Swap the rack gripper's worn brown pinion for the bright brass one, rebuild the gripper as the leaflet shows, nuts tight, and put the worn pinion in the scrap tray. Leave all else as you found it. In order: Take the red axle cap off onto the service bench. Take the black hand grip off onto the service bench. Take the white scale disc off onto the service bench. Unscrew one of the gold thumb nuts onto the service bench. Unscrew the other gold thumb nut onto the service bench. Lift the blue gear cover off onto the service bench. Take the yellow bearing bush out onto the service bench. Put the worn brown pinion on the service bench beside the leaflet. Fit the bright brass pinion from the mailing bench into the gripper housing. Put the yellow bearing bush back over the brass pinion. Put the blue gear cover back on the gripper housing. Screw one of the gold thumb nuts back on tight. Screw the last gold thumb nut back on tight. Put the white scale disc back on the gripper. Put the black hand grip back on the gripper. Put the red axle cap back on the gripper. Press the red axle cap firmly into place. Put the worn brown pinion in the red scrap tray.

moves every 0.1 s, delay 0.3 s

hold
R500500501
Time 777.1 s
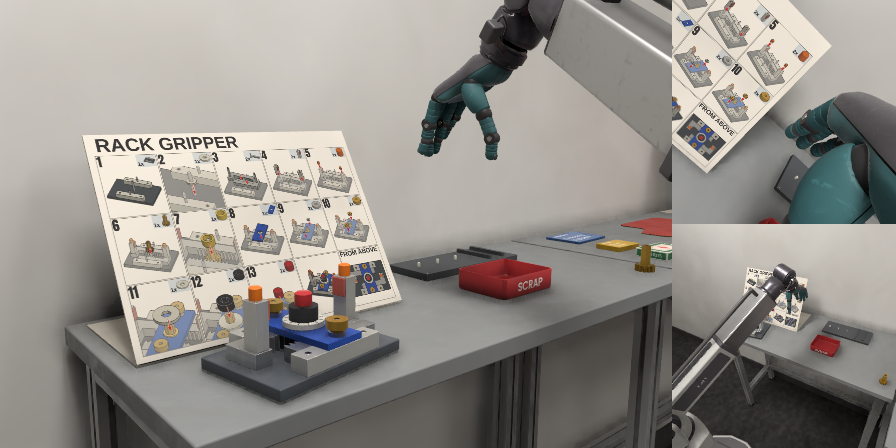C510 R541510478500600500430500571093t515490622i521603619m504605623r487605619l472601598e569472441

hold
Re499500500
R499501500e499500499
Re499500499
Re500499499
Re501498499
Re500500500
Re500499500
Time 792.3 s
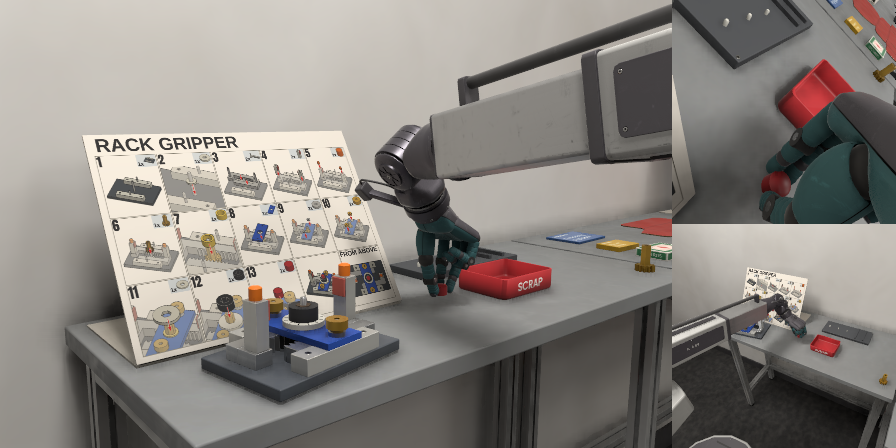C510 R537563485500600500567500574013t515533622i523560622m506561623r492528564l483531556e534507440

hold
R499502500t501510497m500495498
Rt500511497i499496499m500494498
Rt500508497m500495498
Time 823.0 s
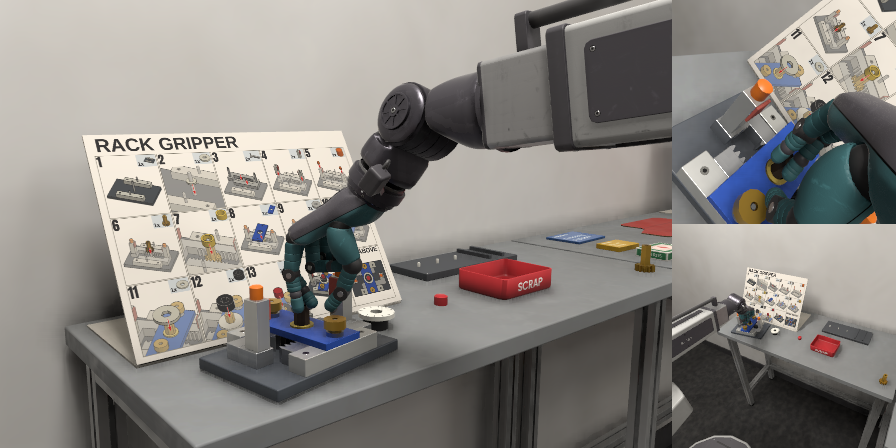C510 R493550423500600500410501544007t514545615i523573623m508562620r491532578l482532570e535497397

Rt500480507
Rm499546503
Rt500495501m498546503
Rm497546503
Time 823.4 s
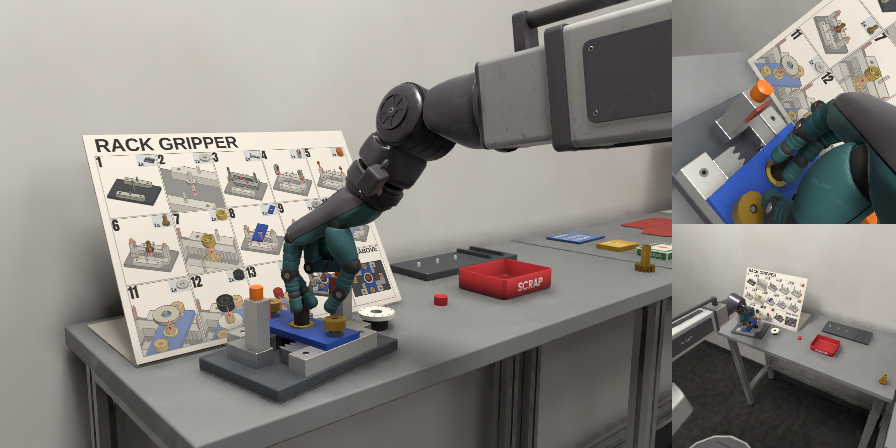C510 R493550423500600500410501544022t515530621i523573623m507561620r491532578l482532570e535497397

Rm496546503
hold
hold
R496503506m496545503
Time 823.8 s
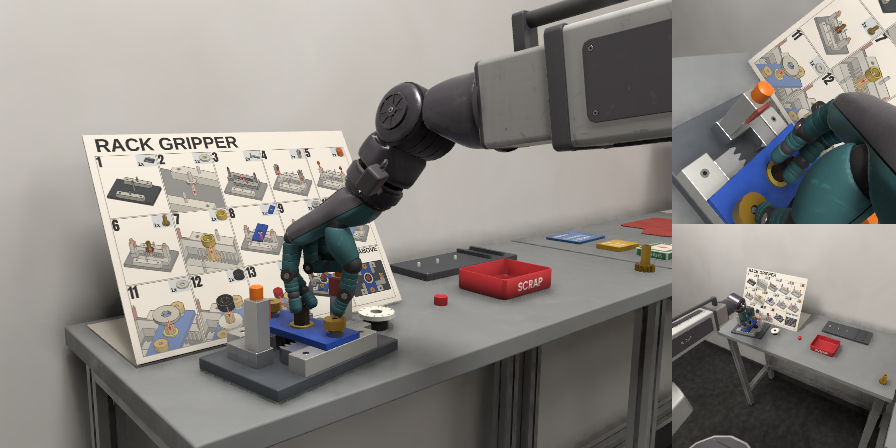C510 R492550423501600500410501544029t515523622i523573623m506561620r491532578l482532570e534497397

R497502504
R500499502500503499500
R503497500500508500500m497544502
R504498499500523500500
R504500499499539499500m497535499
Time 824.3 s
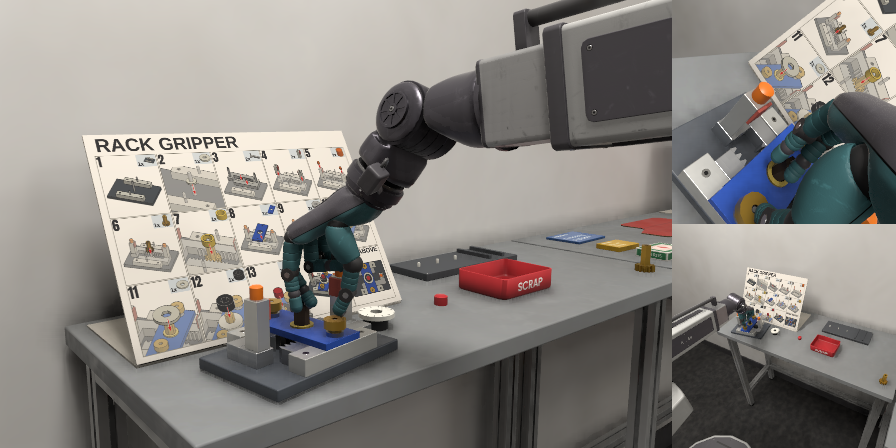C510 R493550423501600500410501544031t515523622i523573623m505564621r491532578l482532570e535496396

R502500499500549499500m500529499
R502501499501551499500m503501500
R502499499501552499500m504475501
R501499500501552499500m503470500
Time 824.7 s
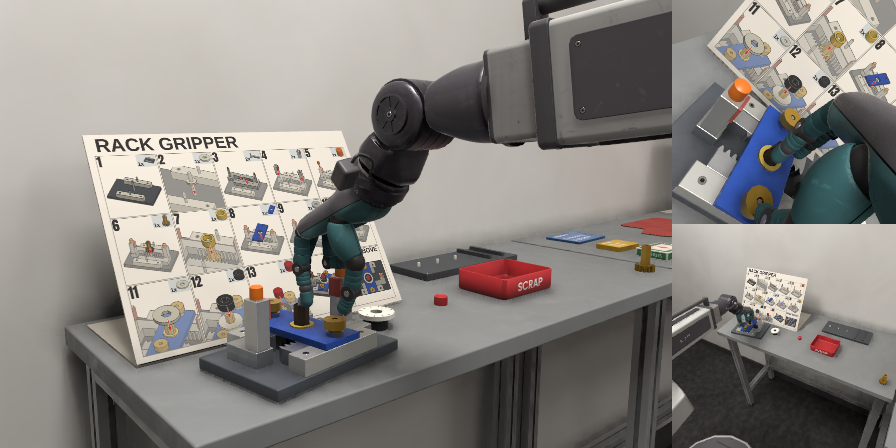C510 R495549422501600499435501576049t515523622i523573623m502601624r491532578l482532570e534495388

R500500501501552499500m501479498
R499500501501552499500m500490498
R499500501501552498500
R500500501501549498500
